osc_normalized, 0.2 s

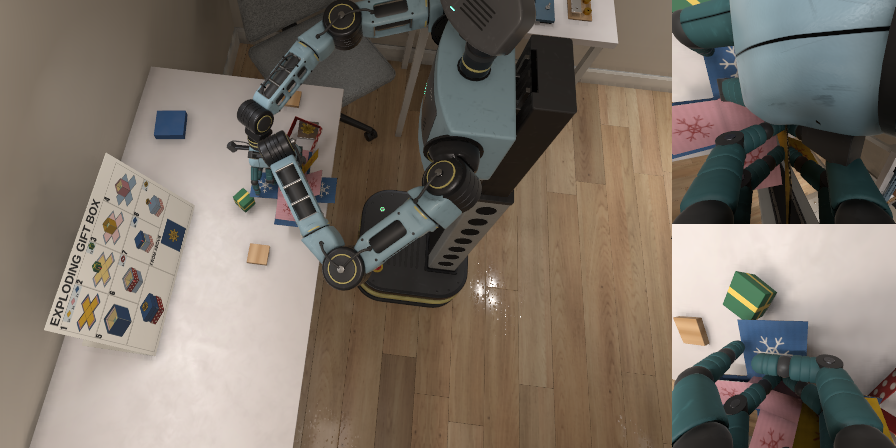R 505 102 872, -8 24 -97, 0 -97 -24, 15, tips 19 -49 131, 19 -18 103, -19 6 129, -19 -10 131. L 436 85 931, -5 -34 -94, 1 -94 34, 0, tips 18 6 129, 19 -6 130, -19 -4 130, -19 6 129. Base. Camera 270 706 2118, 2 -37 -93, -99 -12 2

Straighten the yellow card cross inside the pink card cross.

[0.000, 0.000, 0.000, 0.000, 0.000, 0.000, 0.74, 0.000, 0.000, 0.000, 0.000, 0.000, 0.000, 0.000, 0.030, 0.008, 0.000, 0.000, 0.000, 0.000, 0.000, 0.000, 0.000, 0.000, 0.000, 1.00, 0.000, 0.000, 0.000, 0.000, 0.000, 0.000, 0.000, 0.000, 0.000, 0.000, 0.000, 0.000, 0.000, 0.000, 0.000]
